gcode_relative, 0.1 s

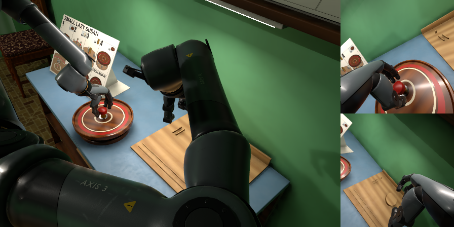R 479 -116 315, 0 0 -100, 94 34 0, 27, tips 17 17 108, 27 76 109, 6 44 75, -13 40 67. L 413 260 97, 0 -1 -100, -90 -44 1, 46, tips 17 -16 123, 26 -78 125, 6 -78 125, -13 -40 66. Base. Camera 126 -526 776, 47 59 -65, 80 -60 4

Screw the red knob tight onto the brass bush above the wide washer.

T1 G91 G1 X0.0 Y0.0 Z0.0 A0.0 B0.0 C0.0 S27.1
T2 G91 G1 X0.7 Y0.6 Z0.1 A-0.3 B-0.1 C11.7 S46.0
